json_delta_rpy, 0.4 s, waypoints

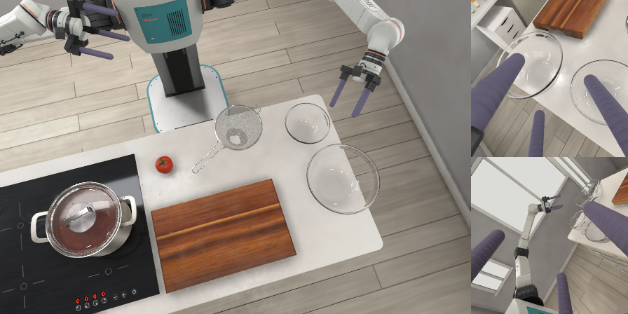R 378 -138 1316, 47 88 -7, 87 -48 -9, 116. L 705 502 1139, 61 -54 -58, -73 -66 -15, 90. Camera 1069 21 2042, -32 9 -94, 27 96 0

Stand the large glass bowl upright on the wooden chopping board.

{"right": {"position": {"x": -0.1, "y": -0.2, "z": 0.0}, "rotation": {"roll": 0.0, "pitch": -0.1, "yaw": 0.1}}, "left": {"position": {"x": 74.6, "y": 14.9, "z": -74.9}, "rotation": {"roll": 18.0, "pitch": 0.9, "yaw": -1.7}}}
